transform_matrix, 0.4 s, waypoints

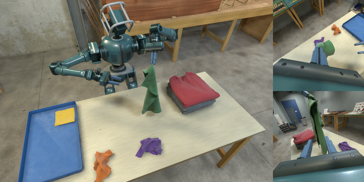R 459 -114 1182, 47 87 -14, 88 -48 0, 42. L 547 99 1348, 63 -31 -71, -67 -68 -30, 3. Base. Camera 1317 -288 1938, -67 24 -70, 34 94 0
right matrix: 0.067 0.878 0.475 0.459 0.120 -0.479 0.869 -0.114 0.991 -0.001 -0.137 1.182; gripper: 0.042
left matrix: 0.392 -0.666 0.635 0.547 -0.663 -0.683 -0.307 0.099 0.638 -0.300 -0.709 1.348; gripper: 0.003
base: 0.000 0.000 0.000

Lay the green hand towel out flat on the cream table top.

right matrix: 0.055 0.920 0.388 0.551 0.128 -0.391 0.911 -0.001 0.990 0.000 -0.139 1.192
left matrix: 0.392 -0.667 0.634 0.548 -0.663 -0.682 -0.308 0.100 0.638 -0.300 -0.709 1.347
